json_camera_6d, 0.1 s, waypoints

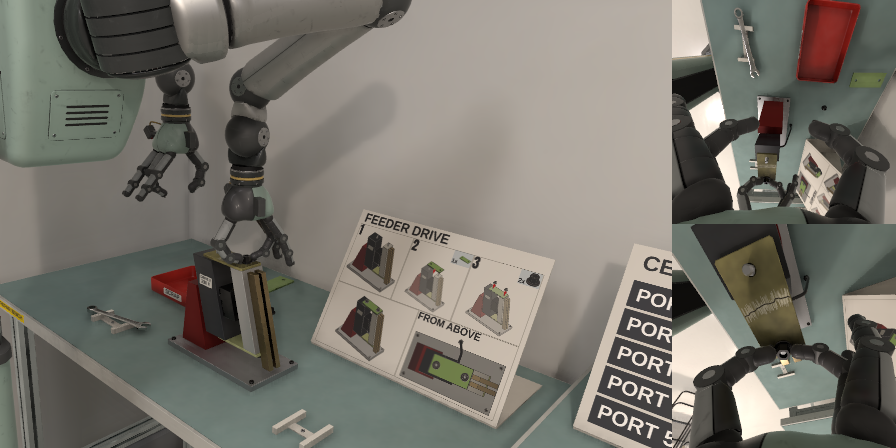R -164 69 1124, -4 96 28, 82 -12 55, 14, tips 0 -17 129, 23 78 145, 0 15 131, -23 78 145. L -329 -66 1273, -5 96 28, 65 -18 74, 53, tips 0 36 133, 23 -103 129, 0 -35 135, -23 -103 129. Base. Camera 598, 6 -96 -28
{"right": {"position": [-0.164, 0.069, 1.124], "rotation": [-0.566, -0.255, 0.784, 0.823, -0.123, 0.554], "gripper": 0.014, "thumb": [0.000, -0.017, 0.129], "index": [0.023, 0.078, 0.145], "middle": [0.000, 0.015, 0.131], "ring": [-0.023, 0.078, 0.145]}, "left": {"position": [-0.329, -0.066, 1.273], "rotation": [-0.761, -0.216, 0.611, 0.646, -0.182, 0.741], "gripper": 0.053, "thumb": [0.000, 0.036, 0.133], "index": [0.023, -0.103, 0.129], "middle": [0.000, -0.035, 0.135], "ring": [-0.023, -0.103, 0.129]}, "base": [0.000, 0.000, 0.000]}

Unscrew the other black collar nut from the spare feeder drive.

{"right": {"position": [-0.164, 0.070, 1.124], "rotation": [-0.563, -0.254, 0.787, 0.825, -0.121, 0.551], "gripper": 0.022, "thumb": [0.000, -0.021, 0.129], "index": [0.023, 0.079, 0.145], "middle": [0.000, 0.018, 0.130], "ring": [-0.023, 0.078, 0.145]}, "left": {"position": [-0.329, -0.066, 1.274], "rotation": [-0.764, -0.215, 0.608, 0.643, -0.184, 0.744], "gripper": 0.054, "thumb": [0.000, 0.036, 0.132], "index": [0.023, -0.103, 0.129], "middle": [0.000, -0.035, 0.135], "ring": [-0.023, -0.102, 0.130]}, "base": [0.000, 0.000, 0.000]}
